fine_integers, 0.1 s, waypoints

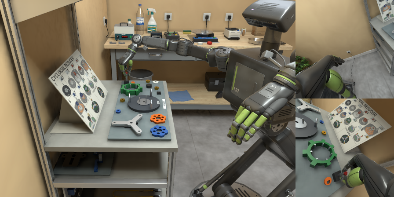R 444 -641 78, -2 0 -100, 93 36 -2, 0, tips 15 35 124, 16 56 126, 6 45 62, -10 42 56, -22 41 51. L 350 304 261, -1 0 -100, -100 -1 1, 96, tips 15 12 123, 21 -106 124, 4 -106 125, -13 -107 122, -28 -104 102. Base. Camera 781 691 618, -30 -83 -46, -94 34 1
44357,-64061,7773,-17715,-25777,157,0,1475,3538,12398,1601,5583,12561,632,4489,6246,-1040,4245,5588,-2175,4143,5109,35050,30445,26122,22283,-22072,-54,9600,1507,1199,12309,2109,-10566,12424,397,-10619,12530,-1254,-10691,12154,-2814,-10437,10222,0,0,0

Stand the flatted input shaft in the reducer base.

44351,-64045,9102,-17719,-25784,164,23,1716,5529,11646,2018,3516,11679,625,4428,6297,-1017,4191,5636,-2134,4140,5112,34999,30473,26133,22216,-22204,-23,9600,1507,1199,12309,2109,-10565,12424,397,-10618,12530,-1254,-10690,12154,-2814,-10437,10222,-11,-35,-2
